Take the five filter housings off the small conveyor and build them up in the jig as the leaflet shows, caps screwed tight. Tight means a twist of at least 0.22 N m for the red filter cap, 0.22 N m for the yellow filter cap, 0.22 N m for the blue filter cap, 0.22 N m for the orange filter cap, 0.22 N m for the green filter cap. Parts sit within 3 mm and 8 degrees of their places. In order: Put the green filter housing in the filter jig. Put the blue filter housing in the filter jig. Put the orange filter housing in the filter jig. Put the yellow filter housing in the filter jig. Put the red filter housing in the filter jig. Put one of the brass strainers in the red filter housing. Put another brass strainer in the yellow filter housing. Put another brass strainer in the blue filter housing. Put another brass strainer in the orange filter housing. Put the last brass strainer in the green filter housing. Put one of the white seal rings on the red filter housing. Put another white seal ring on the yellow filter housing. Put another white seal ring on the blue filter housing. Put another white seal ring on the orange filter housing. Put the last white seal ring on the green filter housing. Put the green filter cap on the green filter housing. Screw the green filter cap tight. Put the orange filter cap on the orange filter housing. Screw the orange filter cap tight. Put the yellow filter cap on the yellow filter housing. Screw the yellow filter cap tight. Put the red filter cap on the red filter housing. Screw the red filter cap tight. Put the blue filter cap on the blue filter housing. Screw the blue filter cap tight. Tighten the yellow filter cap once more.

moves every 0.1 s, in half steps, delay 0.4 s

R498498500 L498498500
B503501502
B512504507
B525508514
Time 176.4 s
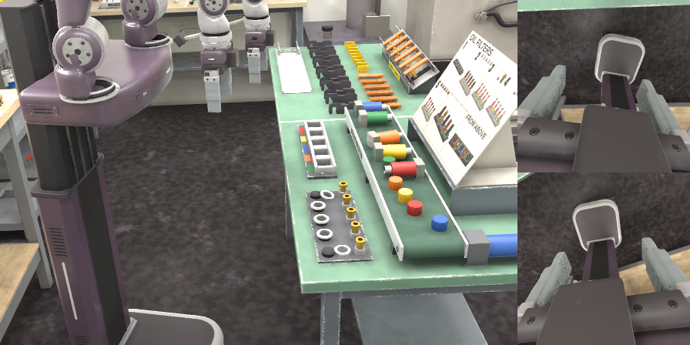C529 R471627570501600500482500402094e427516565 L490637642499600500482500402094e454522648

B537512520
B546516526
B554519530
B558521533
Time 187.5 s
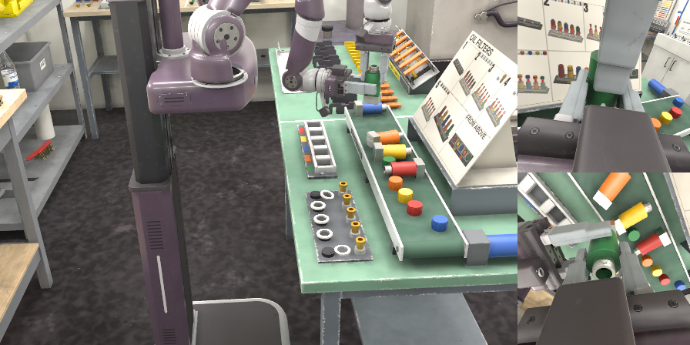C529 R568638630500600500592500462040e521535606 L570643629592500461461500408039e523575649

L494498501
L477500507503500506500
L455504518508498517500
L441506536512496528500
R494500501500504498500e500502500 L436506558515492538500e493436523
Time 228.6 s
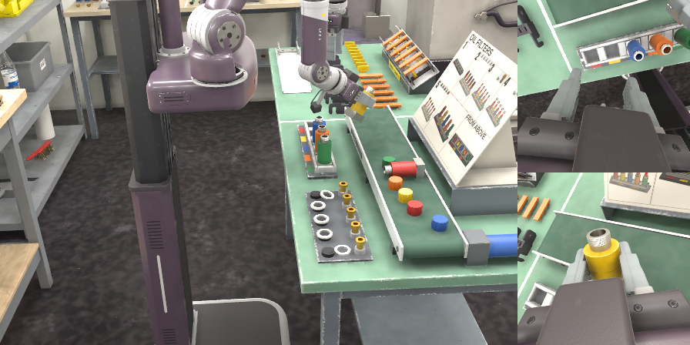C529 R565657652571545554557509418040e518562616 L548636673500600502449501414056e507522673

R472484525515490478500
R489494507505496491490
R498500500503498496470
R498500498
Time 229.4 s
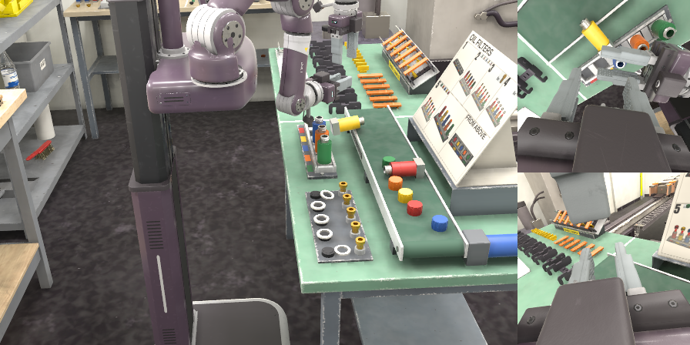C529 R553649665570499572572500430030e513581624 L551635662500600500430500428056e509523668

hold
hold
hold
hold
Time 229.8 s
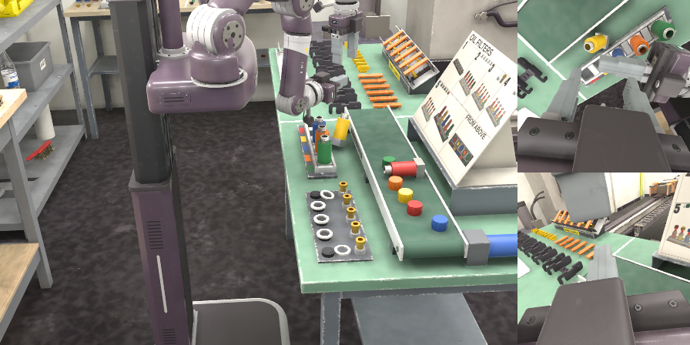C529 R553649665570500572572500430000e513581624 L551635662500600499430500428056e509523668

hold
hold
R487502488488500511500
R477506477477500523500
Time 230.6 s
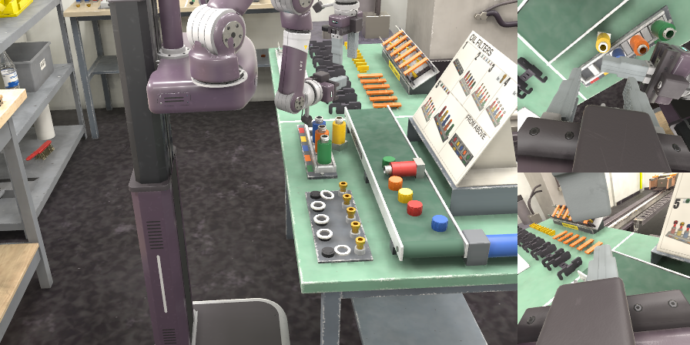C529 R551650663569511571572500430000e513575623 L551635662500600499430499428056e509523668

R507514432436490509540
R534512426432482495540 L498504500
R551512420429472488520 L496530501
R557512419429466486500 L494564503
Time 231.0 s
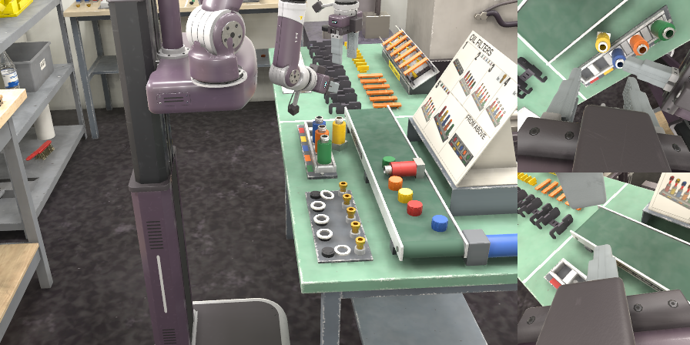C529 R545653653561551560573493432019e510555618 L551635662500600499430499428056e509523668

R562512418431460491500 L491598505500498498500
R562512418432456495500 L489618507500496498500
R559512419436454499500 L489624509
R559510421441450504500 L489616507500496498500
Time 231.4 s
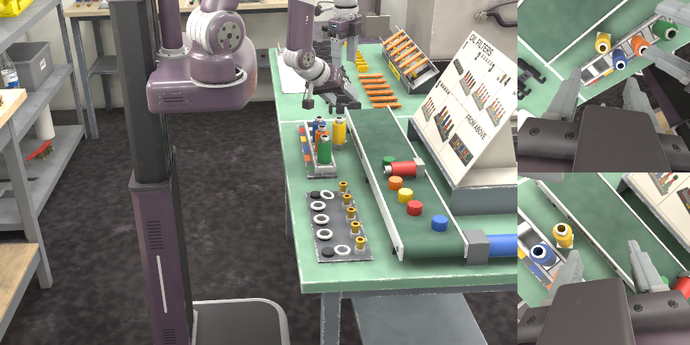C529 R555656637556572540581459459060e515546609 L551642663500600500430499428056e513526667

R559508421446446511500 L489592505
R555508423452446514500 L492564501
R538506443466460510500 L496532499
R521502466481476506500
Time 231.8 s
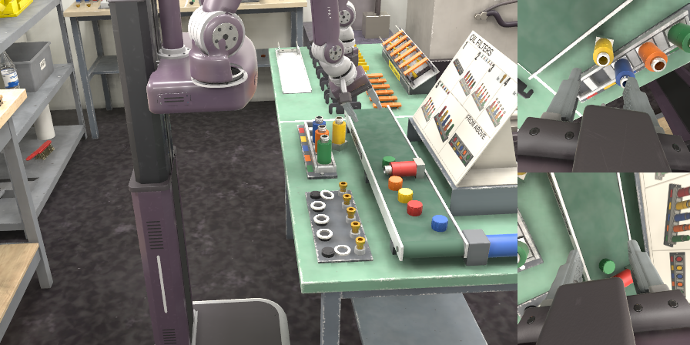C529 R568659620547586521587451509060e521543600 L549667664499600500432499426056e527543667

R513498478489486505500e521500493 Le498500500
R513498480491488505500 L496498501500500500500
R513500482492486503500
R515500482494486503500
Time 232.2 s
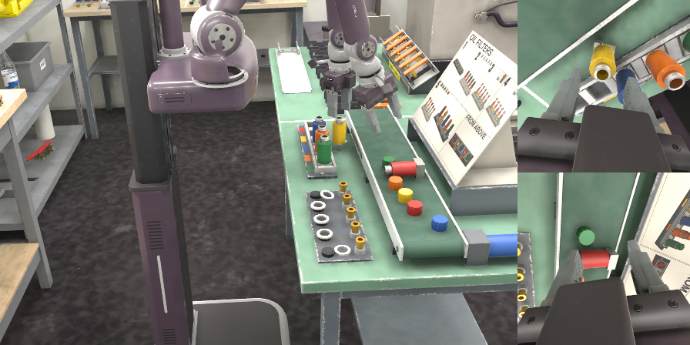C529 R576661609535593511581464546060e526544595 L549676665500600500433500426056e531551666

R515498482493486505500
R511502477491486505500
R511502477491484505500
R521506466488468513500
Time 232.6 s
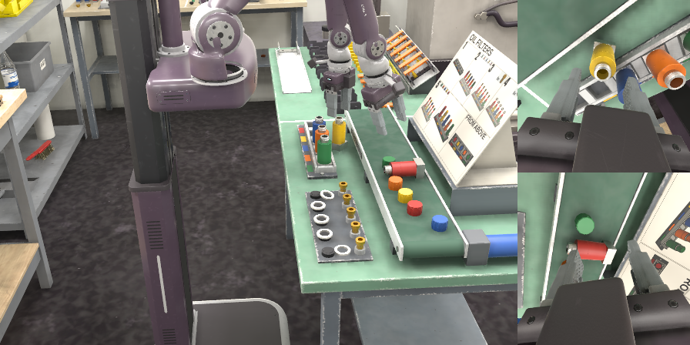C529 R579661605532595508577470556060e531544593 L549676665500600500433500426056e531551667

R532514454481444520500
R530530458480426526500
R518544468484420526500
R504546484491426523500
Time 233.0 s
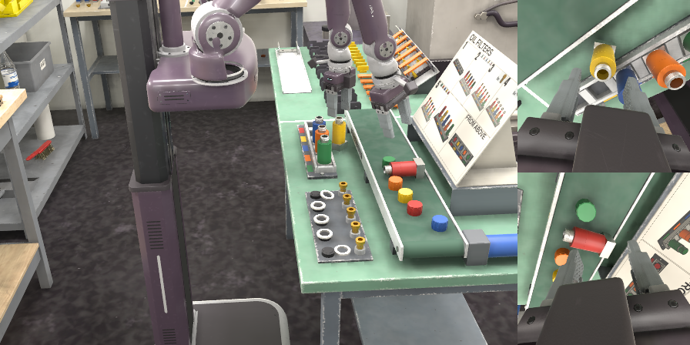C529 R582662599525597504569479569060e535545591 L548676665500600500433500426056e531551667

R495540495494440517500
R494524499497464510500 L496498499
R496508501499486504500
hold
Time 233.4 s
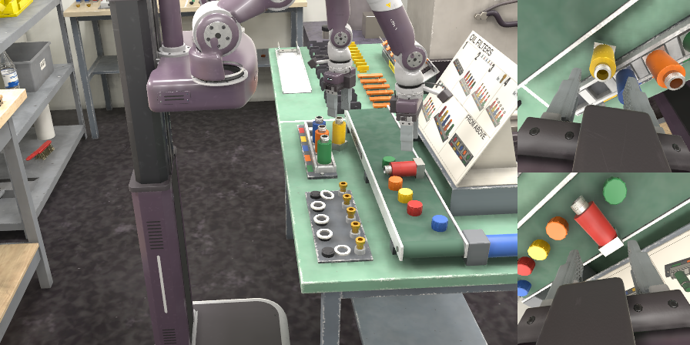C529 R587670593504600501525498597060e542557587 L549676665500600500433500426056e531551667

R498498500
L498500500
L500514502
L500532502500502500500
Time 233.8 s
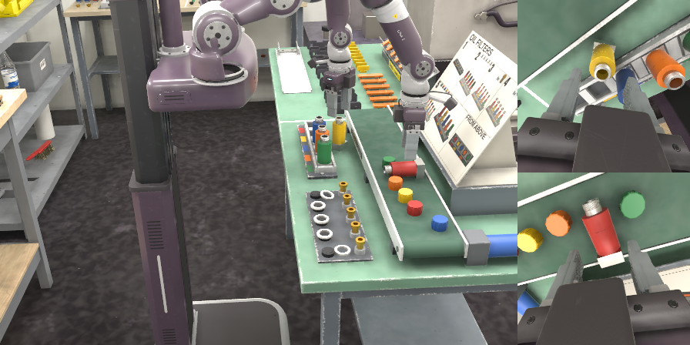C529 R587674593499600500509500600060e544562587 L549676665500600500433500426056e531551666

L500548502
L498556500500502500500
L498546500
L498532500
L498516500
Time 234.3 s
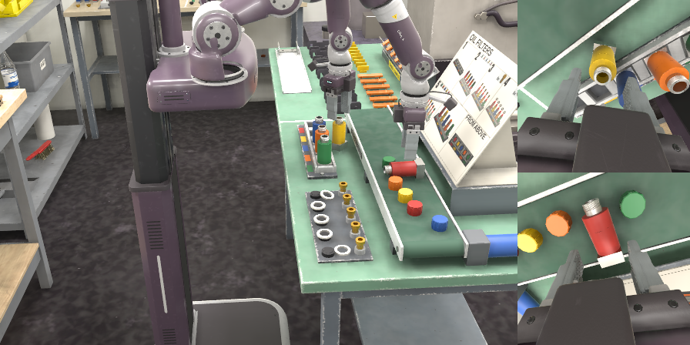C529 R586674593499600500509500600060e544561587 L549681665500600500432500427056e534557666

hold
hold
L498498500500500498460
L498498500500500498460
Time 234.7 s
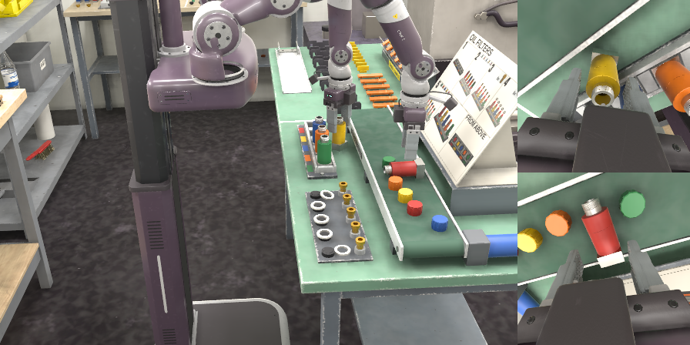C529 R587674593499600500509500600060e544561587 L549690665499600500432500427056e536564666

L498498500500500500460
L498498502500500500490
L498496502500500500490
L498480500500500500490
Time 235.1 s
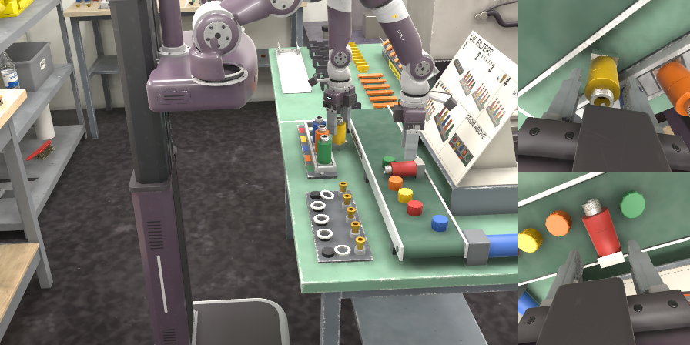C529 R587674593499600500509500600060e544561587 L549690665500600500432500427039e536564666

L498456500
L498430500
L498410500
L500400500
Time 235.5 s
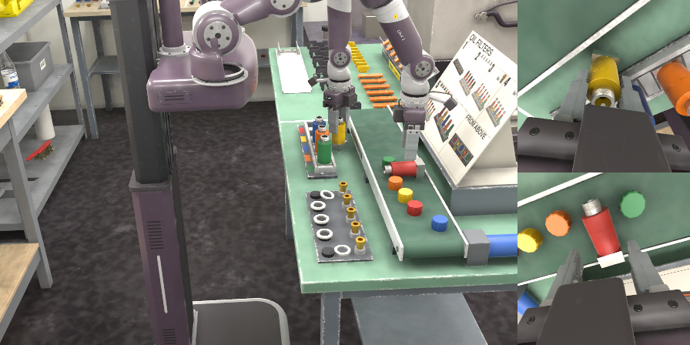C529 R587674593499600500509500600060e544561587 L549689665500600500432500427040e536563666

L500400500
L498414500
L498432500
L498460500
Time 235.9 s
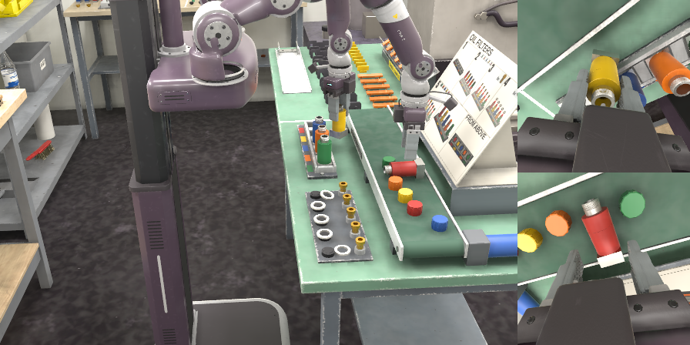C529 R587674593499600500509500600060e544561587 L549672665500600500432500427040e529547667

L500482500
hold
hold
L480498513500476500500
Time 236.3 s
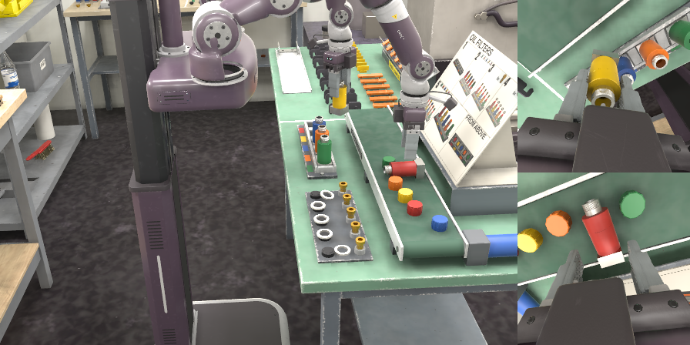C529 R586674593499600500509500600060e544562587 L549658665500600500432500427040e522536667

L460498529500448500500
L440500542500424500500
L433504547500412500500
L440520540500422500500
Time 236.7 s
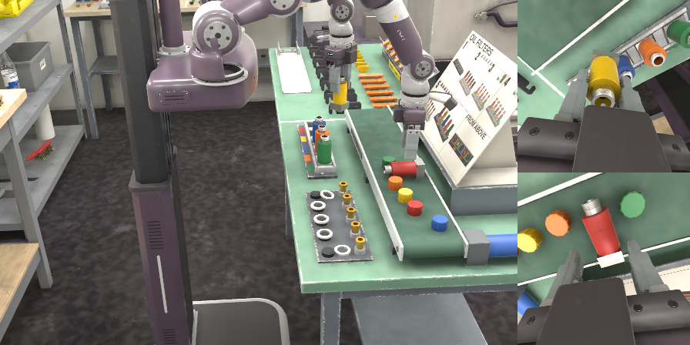C529 R587674593499600500509500600060e544561587 L549658665500600500433500426040e521536668

L456540528500440502500
Re500502500 L474562515500466502500e550554517
Re500502500 L489572507500486500500e561568510
L496566501
